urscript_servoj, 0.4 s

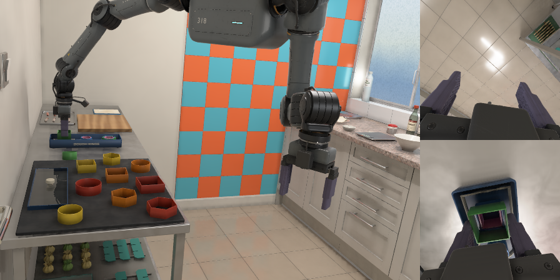R joints 11 80 -79 54 -24 23 112, 140 -754 64, 0 0 -100, -56 -83 0, 55. L joints -16 -4 29 123 14 -107 -43, 274 421 190, 0 0 -100, 0 -100 0, 94. Torso joints 667. Base. Camera 1080 726 524, -78 -57 -26, -61 79 9
servoj([0.1846, 1.3908, -1.3767, 0.9481, -0.4121, 0.4012, 1.9539]) # right
rq_move(105) # right
servoj([-0.2784, -0.0777, 0.5124, 2.1386, 0.2422, -1.8662, -0.7454]) # left
rq_move(0) # left
set_torso([0.667])
set_base([0.000, 0.000, 0.0000])

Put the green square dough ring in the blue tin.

servoj([0.1844, 1.3561, -1.3786, 0.9014, -0.4104, 0.4104, 1.9437]) # right
rq_move(112) # right
set_base([0.000, 0.000, -0.0002])
